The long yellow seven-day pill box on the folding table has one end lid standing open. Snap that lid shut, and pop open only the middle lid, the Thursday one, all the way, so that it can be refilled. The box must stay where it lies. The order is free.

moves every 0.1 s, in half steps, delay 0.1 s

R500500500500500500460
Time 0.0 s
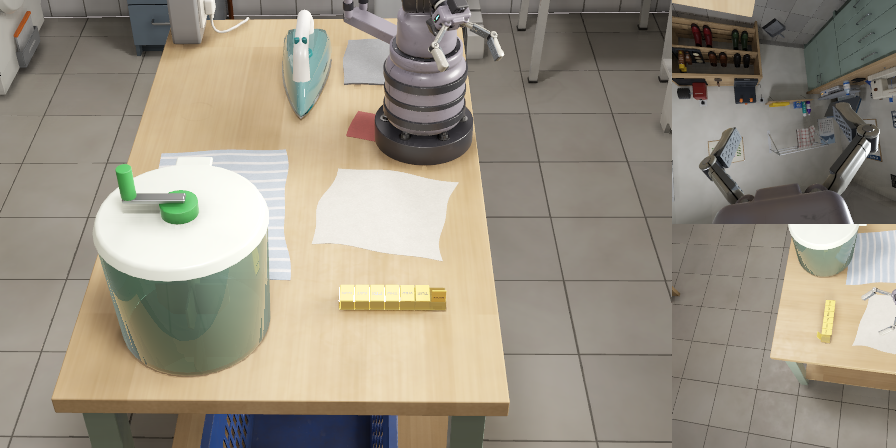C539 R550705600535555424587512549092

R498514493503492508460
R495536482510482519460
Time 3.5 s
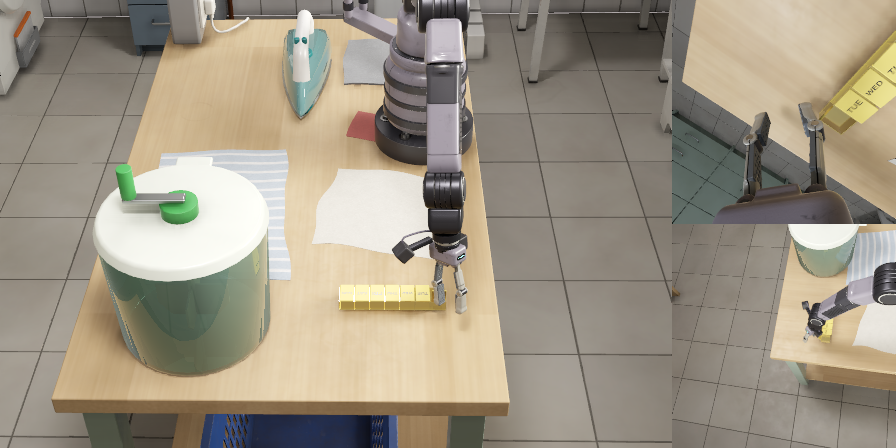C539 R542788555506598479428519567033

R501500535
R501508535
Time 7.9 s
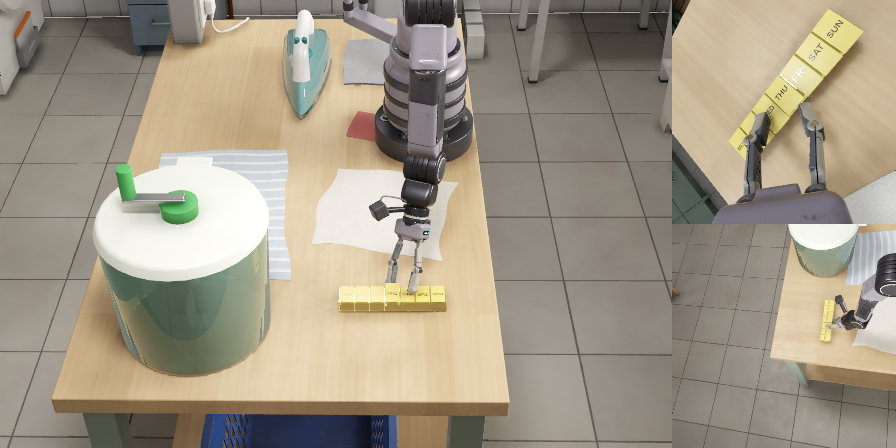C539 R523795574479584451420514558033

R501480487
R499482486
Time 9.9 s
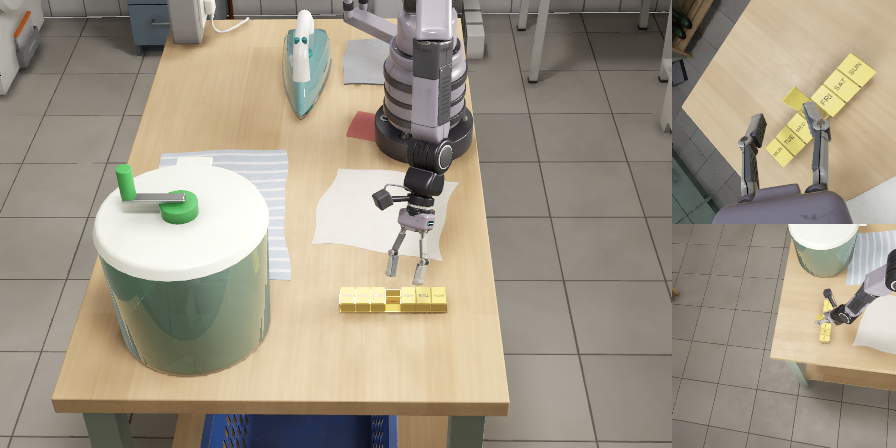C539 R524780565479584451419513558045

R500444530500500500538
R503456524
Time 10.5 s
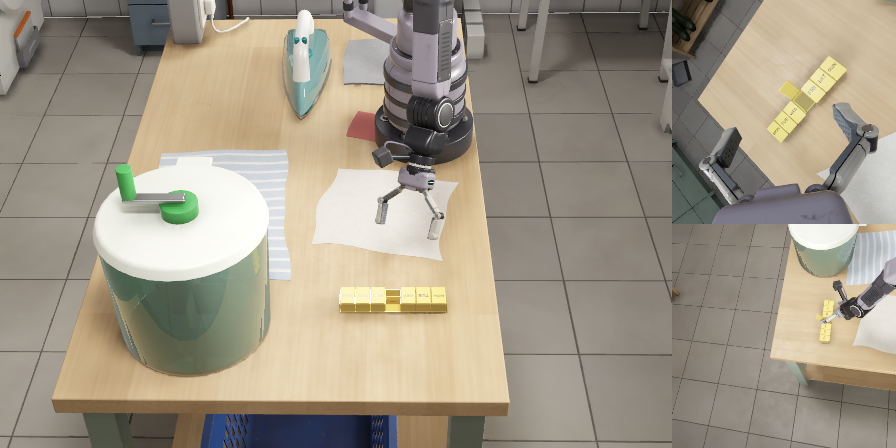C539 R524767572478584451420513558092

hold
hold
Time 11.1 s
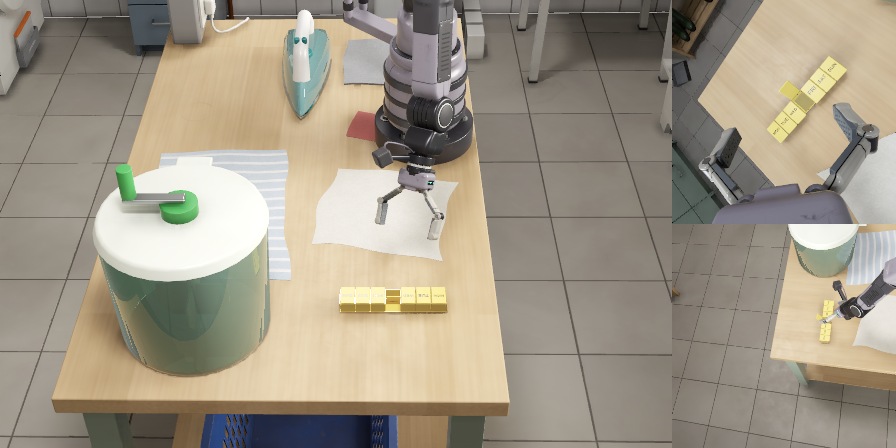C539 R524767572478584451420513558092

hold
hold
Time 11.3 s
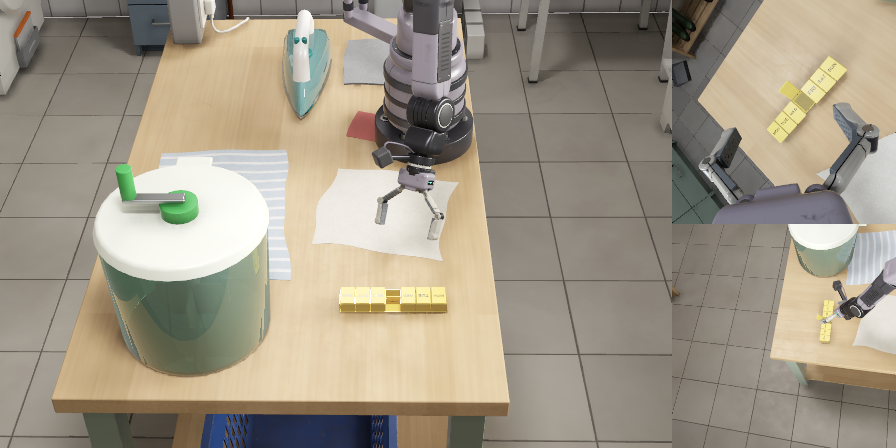C539 R524767572478584451420513558092

done
